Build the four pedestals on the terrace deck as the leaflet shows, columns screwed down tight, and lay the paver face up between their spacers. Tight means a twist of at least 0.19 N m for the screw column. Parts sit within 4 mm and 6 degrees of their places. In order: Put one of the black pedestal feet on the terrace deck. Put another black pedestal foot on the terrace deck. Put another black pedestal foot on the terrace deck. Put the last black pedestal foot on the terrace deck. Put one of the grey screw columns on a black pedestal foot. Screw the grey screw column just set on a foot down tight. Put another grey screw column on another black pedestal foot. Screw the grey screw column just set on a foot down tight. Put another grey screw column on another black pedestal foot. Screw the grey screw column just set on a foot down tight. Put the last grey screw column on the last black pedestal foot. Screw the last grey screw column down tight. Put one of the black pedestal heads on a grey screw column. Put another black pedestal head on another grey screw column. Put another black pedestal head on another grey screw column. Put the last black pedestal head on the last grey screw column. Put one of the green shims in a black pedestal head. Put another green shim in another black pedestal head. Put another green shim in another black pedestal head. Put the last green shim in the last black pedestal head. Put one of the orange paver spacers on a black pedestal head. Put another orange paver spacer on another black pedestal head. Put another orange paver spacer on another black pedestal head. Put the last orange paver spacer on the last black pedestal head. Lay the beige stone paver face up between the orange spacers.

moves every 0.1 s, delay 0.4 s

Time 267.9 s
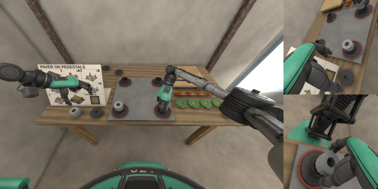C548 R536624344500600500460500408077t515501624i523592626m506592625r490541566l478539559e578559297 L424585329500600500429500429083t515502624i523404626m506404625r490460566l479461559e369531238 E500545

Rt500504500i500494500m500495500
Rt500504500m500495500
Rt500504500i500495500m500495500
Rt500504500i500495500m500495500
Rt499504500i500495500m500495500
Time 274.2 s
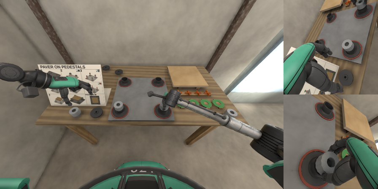C548 R536625344499600500536500593050t514513624i523578625m506578625r490542556l478542551e599573272 L424585329500600500429500429083t515502624i523404626m506404625r490460566l479461559e369531238 E500545

R499503500499520499500
R499503500500518499500
R499502499500516500500
R500502499499514500500
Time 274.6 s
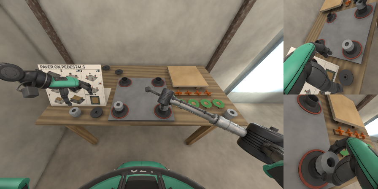C548 R536625344499600501560500580050t514513624i523578625m506578625r490542556l478542551e592577275 L424585329500600500429500429083t515502624i523404626m506404625r490460566l479461559e369531238 E500545

R499503499499510500500e491501505
R499503499500506500500
hold
hold
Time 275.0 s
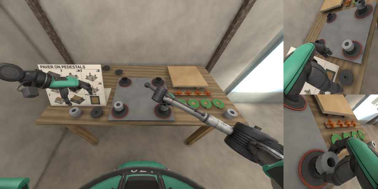C548 R536625344500600501579500561050t514513624i523578625m506578625r490542556l478542551e585581277 L424585329500600500429500429083t515502624i523404626m506404625r490460566l479461559e369531238 E500545

R499502499t503526495i499487498m500487497r499501500
R499501499t501509499i500495499m500495499r500501500
Rt500499500i500501500m500501500r500499500
Rt500499500i500501500m500501500r500499500
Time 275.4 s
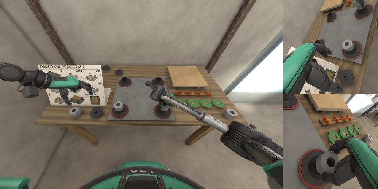C548 R536625344500600501585500553050t515513624i524578625m506578625r490543556l478542551e582581278 L424585329500600500429500429083t515502624i523404626m506404625r490460566l479461559e369531238 E500545

R499500500t500498500i500501500m500501500
Rt500498500i500502500m500501500
R500499500t500495500i499505500m500505500r500500501l500499501
Rt500491500i499511500m500512500r500498503
Rt500491500i500510500m500513500r500499506l500499504
Rt501495500m500507500l500499503
Rr500500503l501499506
Rr500500502
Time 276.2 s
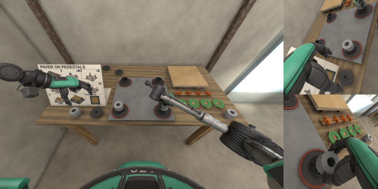C548 R536625344500600500585500553058t514509624i524583625m506582625r490542556l478542551e582581278 L424585329500600500429500429083t515502624i523404626m506404625r490460566l479461559e369531238 E500545

Rr500500502l501499504
R500500500500497500500r500500502l500500502
R500500499500492500500r500500502l500500501
R500500499500485500500r500500502
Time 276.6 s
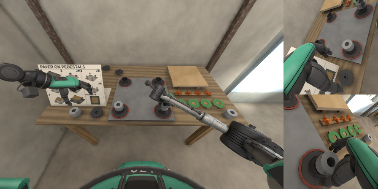C548 R536625344500600500585500553077t515501624i524592625m506593625r490540562l478540555e582581278 L424585329500600500429500429083t515502624i523404626m506404625r490460566l479461559e369531238 E500545

R500500500500479500500
R500500500500473500500
R500500500500470500500
R500499500500469500500
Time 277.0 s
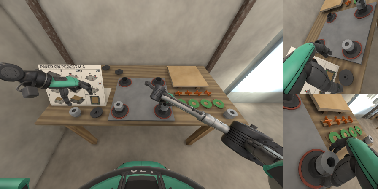C548 R536625344500600500582500557077t515501624i524592625m506593625r490540565l479539559e584580278 L424585329500600500429500429083t515502624i523404626m506404625r490460566l479461559e369531238 E500545

R500499500500469500500e527482490
R501499500500469501500
R501499500500469501500
R500500500500468501500
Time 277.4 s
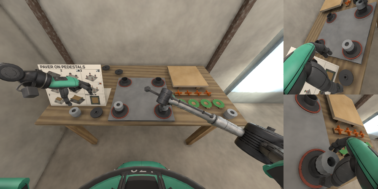C548 R536625344500600500555500583077t515501624i524592625m506593625r490540566l479539559e593577274 L424585329500600500429501429083t515502624i523404626m506404625r490460566l479461559e369531238 E500545

R500500500500468501500
R501499500500469501500
R501499501500469501500
R500500501500469501500
